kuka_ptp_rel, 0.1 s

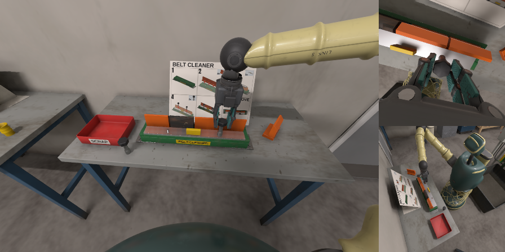R joints 145 48 53 128 122 77 75, 535 -177 944, 0 0 -100, -19 -98 0, 37. Torso joints 431. Camera 134 -9 1287, 74 -7 -67, -10 -99 0

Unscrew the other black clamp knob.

PTP_REL {A1 -1.55, A2 0.93, A3 2.10, A4 -0.09, A5 -0.57, A6 1.48, A7 -9.98}
GRIP(28.0)
SET_torso({t1 -2.0})
